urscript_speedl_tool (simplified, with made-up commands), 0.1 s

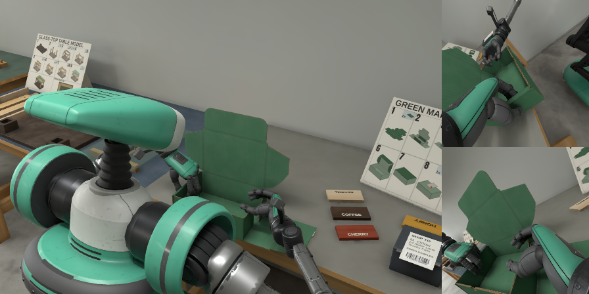R 65 747 1040, -79 24 57, 55 -15 82, 33, tips 14 23 124, 24 71 126, 6 71 125, -10 40 66, -21 39 60. L -125 780 1127, 2 100 2, -87 1 49, 9, tips 16 -36 124, 23 -59 124, 6 -61 124, -10 -43 53, -22 -41 52. Base. Camera 1629, -1 48 88, 100 2 0

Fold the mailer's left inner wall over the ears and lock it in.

right: speedl(in_tool([0.000, 0.000, 0.000, 0.00, 0.00, 0.00]), a=5)
right: rq_move(148)
right: set_thumb([0.007, -0.010, 0.006])
right: set_index([0.000, 0.000, 0.000])
right: set_middle([0.000, 0.000, 0.000])
right: set_ring([0.000, 0.000, 0.000])
right: set_little([0.000, 0.000, 0.000])
left: speedl(in_tool([0.000, 0.000, 0.000, 0.00, 0.00, 0.00]), a=5)
left: rq_move(238)
left: set_thumb([0.000, 0.000, 0.000])
left: set_index([0.000, 0.000, 0.000])
left: set_middle([0.000, 0.000, 0.000])
left: set_ring([0.001, 0.002, 0.012])
left: set_little([0.003, 0.007, 0.011])
set_base([0.000, 0.000, 0.00])
